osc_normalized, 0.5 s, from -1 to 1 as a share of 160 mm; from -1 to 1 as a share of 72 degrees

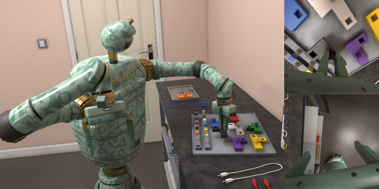R 368 -422 300, 23 -20 -95, -62 -78 1, 110. L 488 248 71, 0 -1 -100, 87 -50 1, 15. Base. Camera 854 -984 702, -52 79 -33, 85 52 -9

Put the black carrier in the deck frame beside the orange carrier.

[0.000, 0.000, 0.000, 0.000, 0.000, 0.000, -1.00, -0.367, 0.579, 0.225, 0.003, 0.004, 0.013, 1.00, 0.000, 0.000, 0.000]
